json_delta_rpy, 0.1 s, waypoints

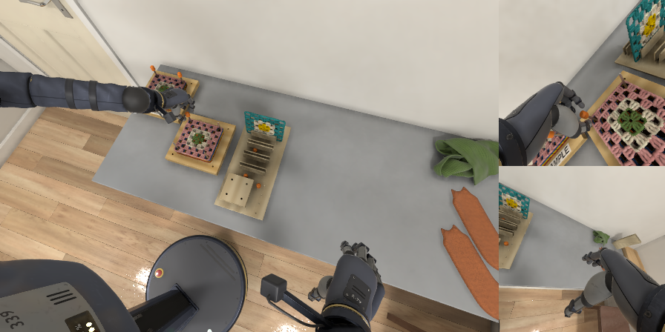R 432 -263 307, 0 0 -100, 100 0 0, 96, tips 15 -12 123, 21 106 124, 4 106 125, -13 107 122, -28 104 102. L 544 367 104, 4 1 -100, -99 -10 -4, 16, tips 16 -25 124, 15 -68 126, 7 -44 73, -10 -40 65, -22 -40 59. Base. Camera 368 -139 794, 23 27 -93, 67 -74 -5

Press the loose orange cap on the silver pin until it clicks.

{"right": {"position": {"x": 0.0, "y": -0.1, "z": 0.0}}, "left": {"rotation": {"roll": -0.2, "pitch": 0.0, "yaw": -0.1}, "grip": 0.13, "thumb": {"thumb_x": 0.0, "thumb_y": -4.0, "thumb_z": 0.0}, "index": {"index_x": 0.0, "index_y": 4.0, "index_z": 0.0}, "middle": {"middle_x": 0.0, "middle_y": 0.0, "middle_z": 0.5}, "ring": {"ring_x": 0.0, "ring_y": 0.0, "ring_z": 0.8}, "little": {"little_x": 1.1, "little_y": 1.0, "little_z": 1.1}}, "base": {"forward": 0.6, "left": 0.1, "turn_left": 0.0}}
